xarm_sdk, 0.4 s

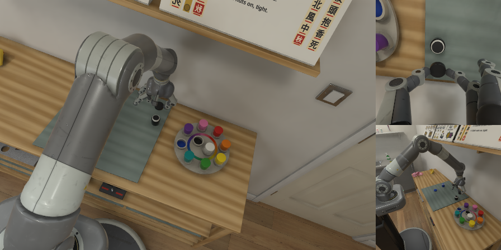R 715 -33 91, 11 0 -99, -6 100 -1, 36, tips 0 -32 176, 30 99 175, 0 27 177, -30 100 175. Base. Camera 85 -201 926, 57 1 -82, 29 -94 19
arm.set_servo_cartesian([715.4, -32.8, 90.5, -179.7, 6.0, -176.3])
arm.set_gripper_position(202)
arm.move_thumb(0.0, -32.2, 175.6)
arm.move_index(30.3, 99.5, 174.8)
arm.move_middle(0.0, 27.3, 177.5)
arm.move_ring(-30.3, 99.9, 174.6)
base.move(0.0, 0.0, 0.0)

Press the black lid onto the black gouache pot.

arm.set_servo_cartesian([671.3, -41.0, 89.2, -179.9, 5.7, -173.4])
arm.set_gripper_position(121)
arm.move_thumb(0.0, -26.9, 174.5)
arm.move_index(30.3, 99.2, 174.9)
arm.move_middle(0.0, 19.9, 175.5)
arm.move_ring(-30.3, 99.6, 174.8)
